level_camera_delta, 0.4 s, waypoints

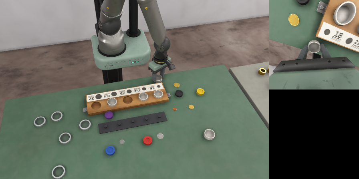R 131 895 830, 0 100 0, -78 0 -62, 44. Base. Camera 919, 0 77 64, 100 0 0

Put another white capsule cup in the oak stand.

R499486499500500500490
